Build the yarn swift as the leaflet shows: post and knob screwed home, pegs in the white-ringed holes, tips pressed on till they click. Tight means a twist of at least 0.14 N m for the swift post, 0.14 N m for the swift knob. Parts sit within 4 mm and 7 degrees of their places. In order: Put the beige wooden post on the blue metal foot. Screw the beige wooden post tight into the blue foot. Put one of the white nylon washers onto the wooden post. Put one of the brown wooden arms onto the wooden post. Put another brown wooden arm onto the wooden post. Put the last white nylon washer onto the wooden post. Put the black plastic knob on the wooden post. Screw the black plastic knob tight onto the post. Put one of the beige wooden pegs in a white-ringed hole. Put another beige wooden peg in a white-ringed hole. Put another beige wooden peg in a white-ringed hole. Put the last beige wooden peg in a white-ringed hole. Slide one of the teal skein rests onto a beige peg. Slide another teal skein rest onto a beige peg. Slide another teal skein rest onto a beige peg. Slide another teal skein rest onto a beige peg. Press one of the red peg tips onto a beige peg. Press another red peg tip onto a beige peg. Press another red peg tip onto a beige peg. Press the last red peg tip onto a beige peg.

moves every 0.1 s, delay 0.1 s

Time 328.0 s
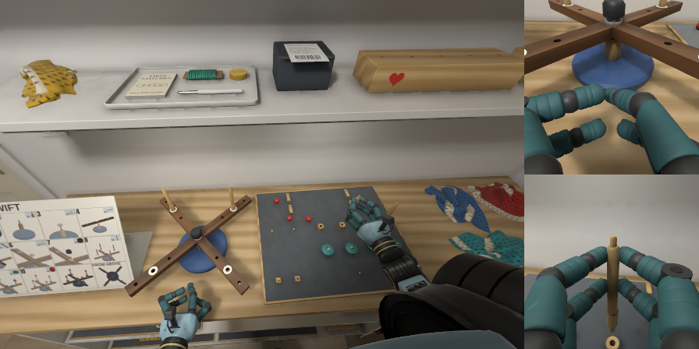C547 R574644353476497597597497524005t519491630i519512631m481512631r481490631e590607230 L449665297493526596600504506000t501500633i519487605m481487606r481513605e456615176 E476546

R435490487500488500500 L493472470514501500500
R439490487500488500500 L493472473515502500500
R443490486500486500500 L493471475515502500500
R446490485500485500500e508497503 L492469478516502500500
R448491484500484500500t500518491i500469481m500470481 L491468479516502500500e491487484
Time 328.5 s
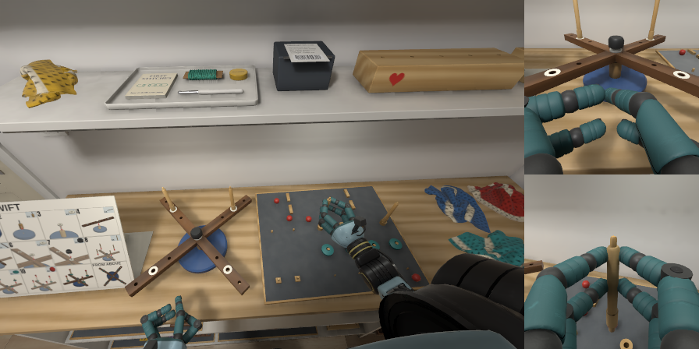C547 R550640348461497592592497539005t519491630i519512631m481512631r481490631e588607228 L446654286496509599600503504000t501500633i519487605m481487606r481513605e451608165 E476546

R449491483500484500500 L490467481516502500500
R449490482500483500500 L490466482516503500500
R449491482500483500500 L490467485515503500500
R449491481500483500500 L490470488514502500500
R449492481500483500500 L492476492511501500500
